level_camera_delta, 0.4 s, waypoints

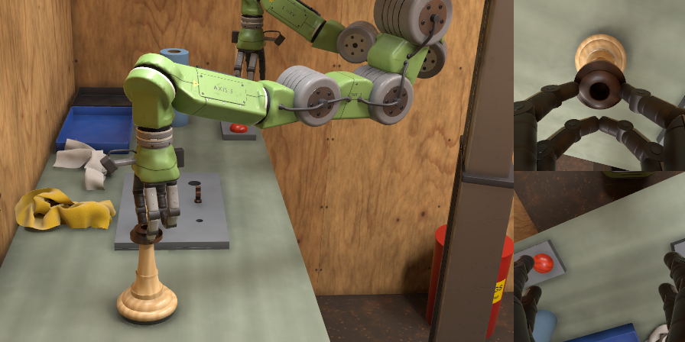R 4 518 1905, 0 100 0, -24 0 -97, 126, tips 18 -74 147, 18 74 147, -18 74 147, -18 -74 147. L -149 565 1116, 1 100 -1, -39 2 92, 37, tips 18 26 147, 18 -28 147, -18 -6 140, -18 6 140. Base. Camera 735, 2 38 93, 100 -4 0

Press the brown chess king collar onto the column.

R500500500500500500500 L500505500500500500485t500478493i503533487m500507497r500492497 B500500500
